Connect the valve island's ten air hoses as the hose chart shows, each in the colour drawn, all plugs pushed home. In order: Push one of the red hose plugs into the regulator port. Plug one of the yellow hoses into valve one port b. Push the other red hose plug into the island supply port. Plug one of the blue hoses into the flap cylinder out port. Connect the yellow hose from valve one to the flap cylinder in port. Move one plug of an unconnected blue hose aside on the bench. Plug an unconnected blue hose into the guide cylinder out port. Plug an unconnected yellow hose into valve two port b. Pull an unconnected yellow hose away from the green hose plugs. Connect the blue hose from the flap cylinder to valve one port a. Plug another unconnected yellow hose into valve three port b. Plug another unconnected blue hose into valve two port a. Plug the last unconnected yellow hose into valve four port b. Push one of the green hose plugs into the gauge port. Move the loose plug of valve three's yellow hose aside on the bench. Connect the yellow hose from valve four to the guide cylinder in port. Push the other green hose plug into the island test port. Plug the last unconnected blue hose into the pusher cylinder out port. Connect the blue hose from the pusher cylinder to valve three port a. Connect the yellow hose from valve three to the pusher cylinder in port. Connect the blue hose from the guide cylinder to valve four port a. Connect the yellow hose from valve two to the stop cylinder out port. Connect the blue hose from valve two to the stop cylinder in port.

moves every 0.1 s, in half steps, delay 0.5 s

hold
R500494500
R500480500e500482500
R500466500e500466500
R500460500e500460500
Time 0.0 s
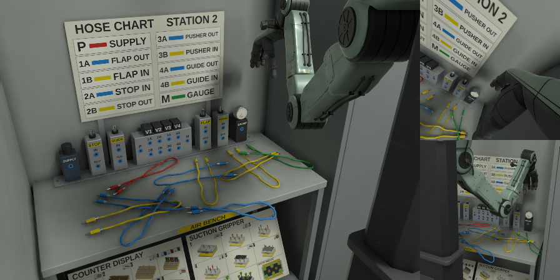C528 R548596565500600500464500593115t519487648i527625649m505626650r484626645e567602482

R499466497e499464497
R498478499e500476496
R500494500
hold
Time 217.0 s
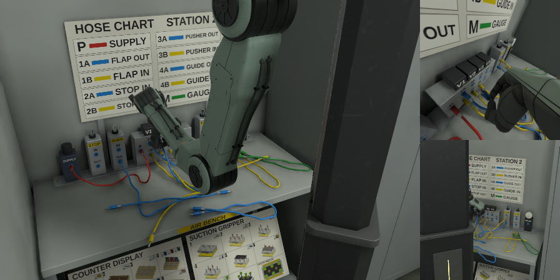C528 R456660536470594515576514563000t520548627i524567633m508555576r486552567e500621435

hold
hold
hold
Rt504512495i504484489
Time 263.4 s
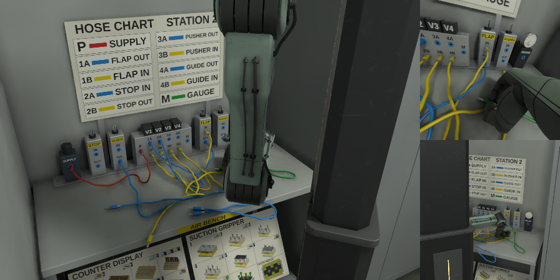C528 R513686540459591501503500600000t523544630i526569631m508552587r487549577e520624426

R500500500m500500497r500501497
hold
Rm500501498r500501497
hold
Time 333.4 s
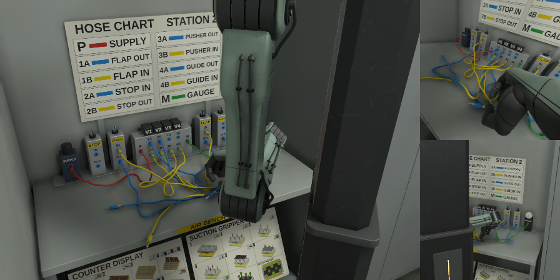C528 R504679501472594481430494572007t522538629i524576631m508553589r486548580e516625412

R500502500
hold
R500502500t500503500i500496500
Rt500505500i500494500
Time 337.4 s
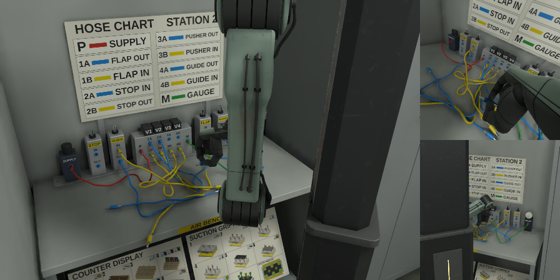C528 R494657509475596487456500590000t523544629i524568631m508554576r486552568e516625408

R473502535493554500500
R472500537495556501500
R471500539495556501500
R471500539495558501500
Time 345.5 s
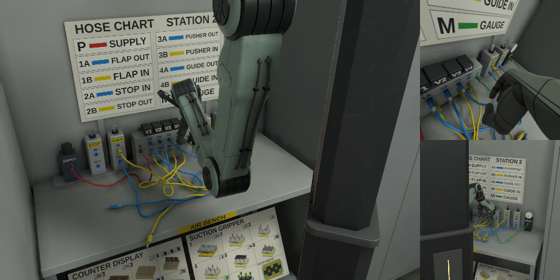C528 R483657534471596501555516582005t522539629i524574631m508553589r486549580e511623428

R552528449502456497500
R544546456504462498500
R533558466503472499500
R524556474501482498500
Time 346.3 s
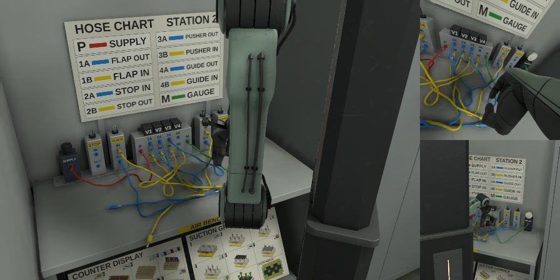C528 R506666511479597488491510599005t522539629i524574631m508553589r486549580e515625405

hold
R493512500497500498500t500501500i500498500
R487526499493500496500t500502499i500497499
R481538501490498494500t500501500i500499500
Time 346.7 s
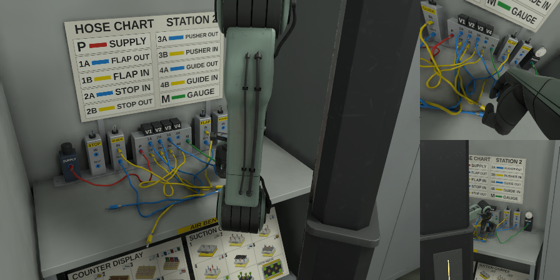C528 R508672509481597487486511598005t522539629i524574631m508553589r486549580e515624403

R480546502488498493500
R486542501491498495500
R493530500495498497500
R497520498
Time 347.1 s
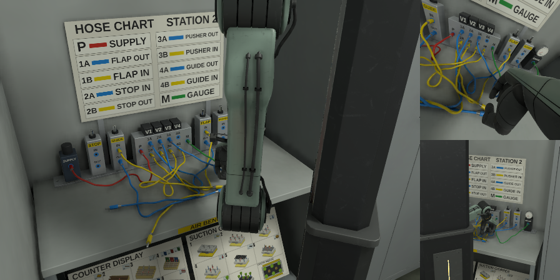C528 R507675509482597484486513598003t522540628i524572631m508553589r486549580e515625404

R498514499
R500508500
hold
hold
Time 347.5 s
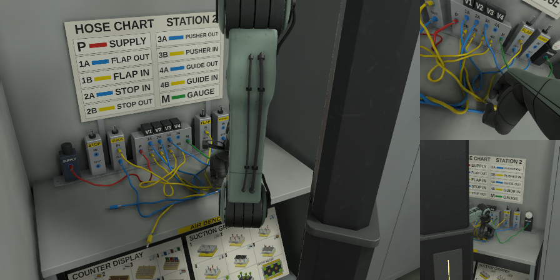C528 R504684509486596477485521597003t522540629i524572631m508553589r486549580e516625408

Rt500501500i500498500
Rt500504500i500495500
hold
R500502500t500504500i501495500
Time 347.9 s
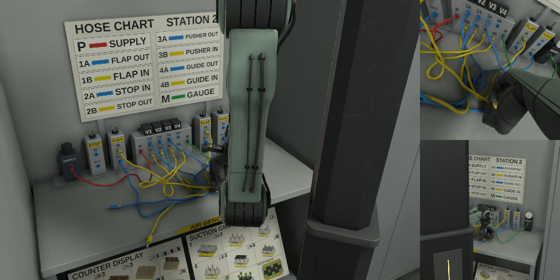C528 R504686509486596477485521597003t522540629i524572631m508553589r486549580e516625408

Rt500503500i501495500
Rt501502499i501496498
Rt501504498i501495497m500500498r500500498
Rm500500497r500500497
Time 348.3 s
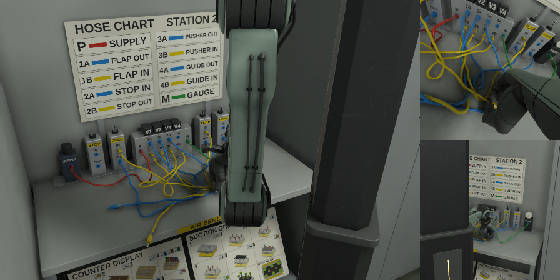C528 R504686509486596477485521597000t522543629i524569631m508553589r486549580e516625408

Rt500504498i500495498m500500496r500500497
Rt501505498i501494497m500500497r500500497
Rm500500497
Rt501506497i501493496m500500497r500501497
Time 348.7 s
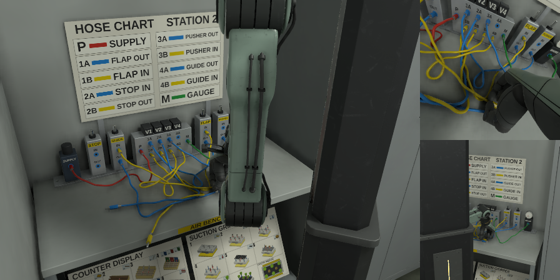C528 R504686509486596477485521597000t522544629i525566631m508553589r486549579e516625408

R501494498t501507497i501493496m500500497
R503488499
R511480501503498499500t501508496i502492495m500500498r500500498
R525474505506492501500
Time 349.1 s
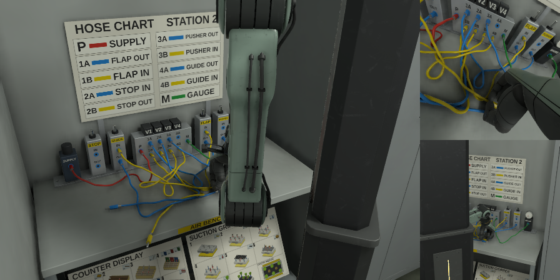C528 R504686509486596477485521597000t522545629i525566631m508553585r487549575e516625408

R544476507508486502500t501509496i502491495m500500498
R561482510508480502500i501490494r500501499
R572488511508476502500t501510495
R575496510508472502500i502489494
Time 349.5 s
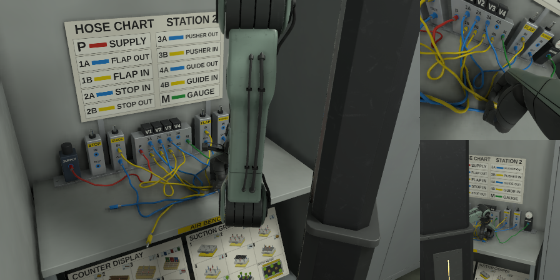C528 R505684509487597478484520597000t522545628i525566631m508553582r486550573e516625408

R577500510508470502500t502511494i503488493
R577500510507470504500t502512494m500500501r500499501
R575502510505468503500i501487492
R571504513508462502500t501513493
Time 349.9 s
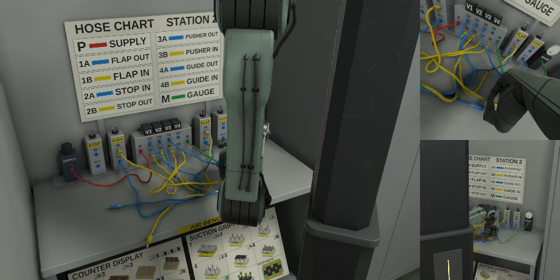C528 R517679511488598482470513594000t522545628i525566631m508553580r486551571e516625411

R559508518509454500500i499487492
R544514520509450500500t503514493i503485491
R525518521510454499500
R510520519508464498500t503516492i503484490
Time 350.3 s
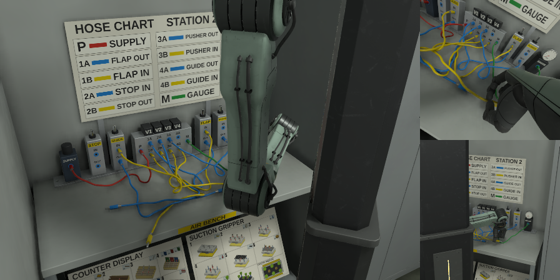C528 R534680513488598485448507585000t522546628i529565631m508553580r486550572e521624422

R499516513504476498500
R496510507504486498500t503517491i504483489
R496504502503492499500t503517490i503482488m500500499r500501499
R497500501500498500500t503516491i503483489m500500498r500501498
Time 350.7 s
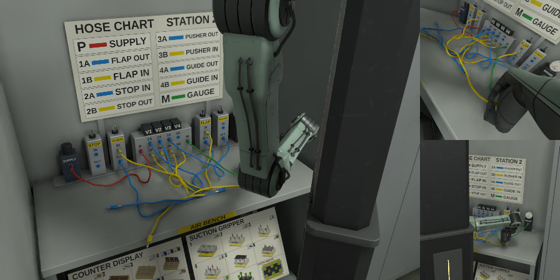C528 R544682517491599489424501565000t521546628i525565632m508553581r486550572e529622433

Rt503515492i503484490m500501497r500501497
Rm500501497r500501497
Rt503516491i503483489
Rt502509494i501490492m500499502r500499502
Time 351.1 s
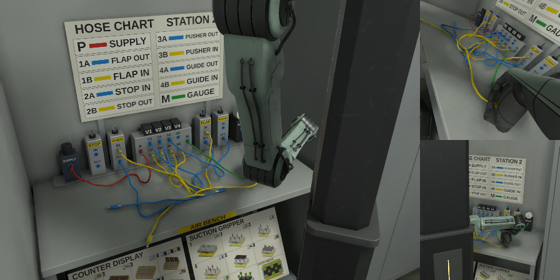C528 R544685520494599491414500551000t521546629i525566632m508553580r486550572e533619440

Rt501497498i499503496m500499508r500497507
Rt501488501i498513498m499499510r500497509
Rt500486501i497514499m499499509r500498508
Rt499487501i497513501m500500505r500500505
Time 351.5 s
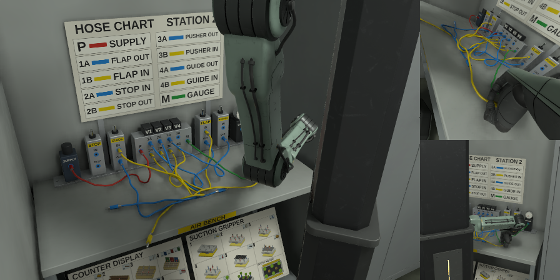C528 R544685520494599491414500552000t522546629i526565632m508554577r486551568e533619440

Rt500496500i499504500
hold
Rt500502500i500498500
hold
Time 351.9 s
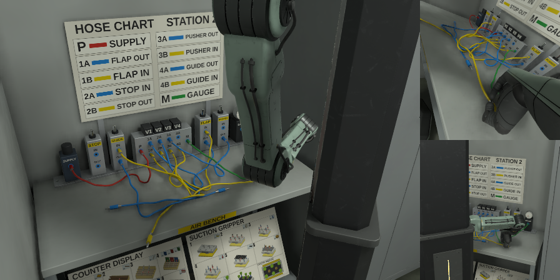C528 R544685520495599491414500552009t522536629i524577630m508552587r487548577e533619440

hold
R500492500
R500480500i500499500
R501464498500508500500t500503500i500495500
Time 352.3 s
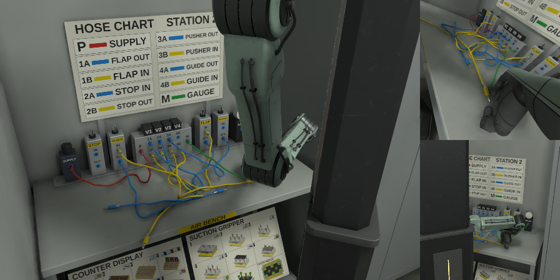C528 R544685520494599491414500552015t522532629i523581630m508552589r486548580e533619440

R499452497500518500500t500504500
R498446496497534501500t500504500i500496500
R499446495495550504500
R499456495497562505500t501502498i501495498m500500499r500500499
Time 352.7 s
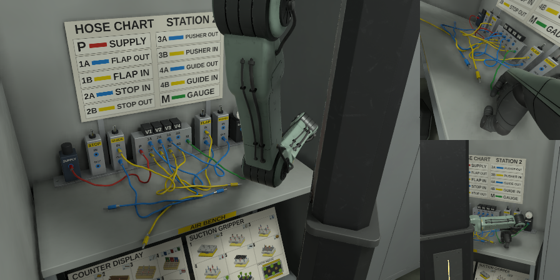C528 R544683520495599491414500552014t522533629i523580630m508552589r486548580e533619440

R500470496497568505500t500498500i500499500m500500501r500500501
R500486496497568505500t500499500m500500501r500500501
R500496496499568506500t500505498i501495498m500500498r500500498
R500500496499568506500t500502500i500501500m499500500r500500499
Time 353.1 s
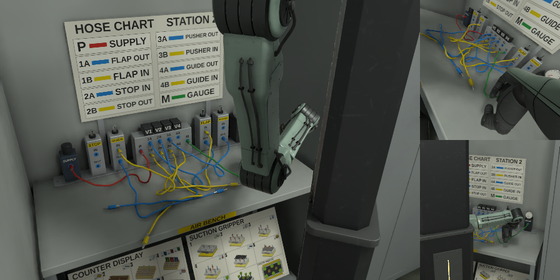C528 R543672519492599491430500571007t522537629i524575630m508552589r486548580e529622433

R500502496500568504500
R499502497502566504500m500500501r500500501
R498500496502562504500
R498500496502558504500
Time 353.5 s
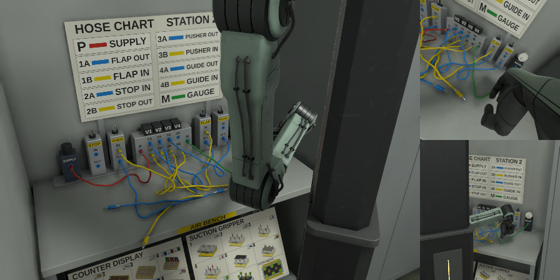C528 R543668519485599495468500595007t522537628i524573630m508552590r486548580e523624423

R499502497502554504500
R499502497502552504500
R499500497503550502500
R498500496503548502500
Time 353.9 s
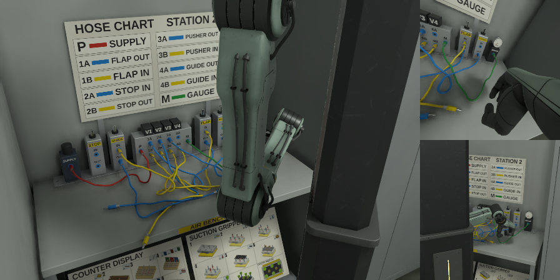C528 R543667518480598505524500597005t522539628i524574630m508552589r486548579e515625408

R498502496502548504500
R498502496502550504500
R497500498503550502500
R497500498503552502500
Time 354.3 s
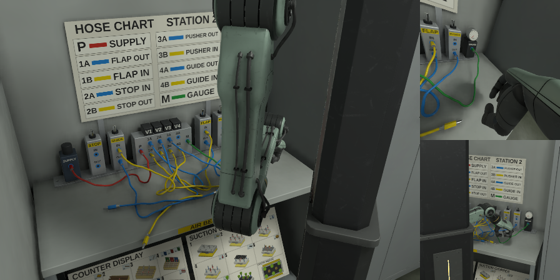C528 R543667518481597515560499580006t522539628i524574630m508552589r486548579e513624401

R497500498503554502500
R497502498504558500500
R497502498504562500500
R496502500503566502500
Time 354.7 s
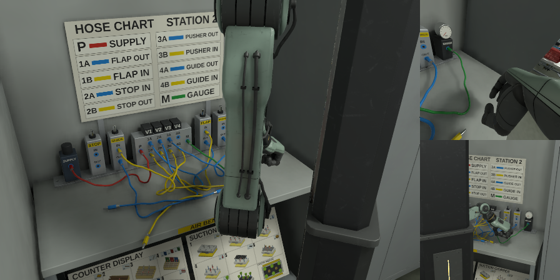C528 R543668517486596524586500552006t522539628i524574630m508552589r486548579e514624400

R494508499503568502500
R492516498504568500500
R493528496503564499500
R493534496503558499500
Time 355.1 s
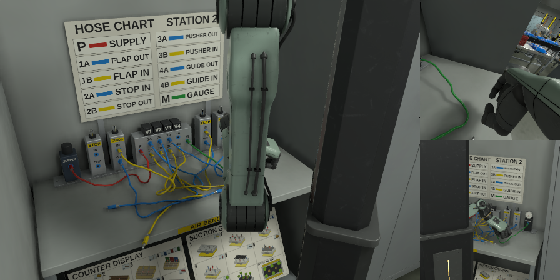C528 R543668517498595532600499510006t522539628i524574630m508552589r486548579e516625406

R495532497501544498500
R497522498500526500500
R498510499499512502500
R501502498
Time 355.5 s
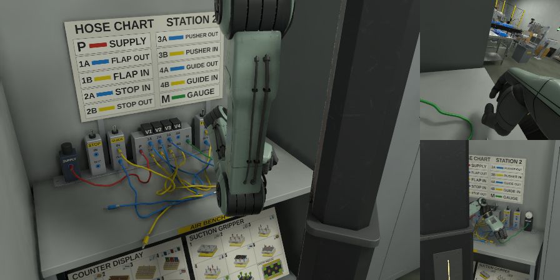C528 R542671516515593534592500460006t522539628i524574630m508552589r486548579e515624421

hold
hold
R500498500
R500488500e500488500
